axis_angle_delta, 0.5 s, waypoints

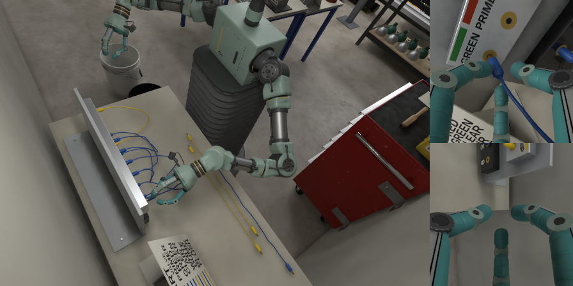R 544 -215 294, 59 47 -66, 80 -45 40, 26, tips 0 -21 147, 18 11 146, -18 11 146. L 637 374 179, 95 0 -31, -16 -86 -49, 26, tips 0 21 147, 18 -10 147, -19 -11 146. Base. Camera 787 646 1018, -44 -35 -83, -81 55 20

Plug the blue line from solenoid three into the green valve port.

right position: 0.0 0.0 0.0; gripper: 2.7; thumb: 0.0 0.0 0.0; index: 0.0 0.0 0.0; middle: 0.0 0.0 0.0
left position: 0.0 0.0 0.3; rotation: 0.90 -0.11 0.42 0.1; gripper: 0.9; thumb: 0.0 -1.0 0.0; index: -0.9 0.5 0.0; middle: 0.7 0.4 0.0
base: 0.0 0.0 0.0
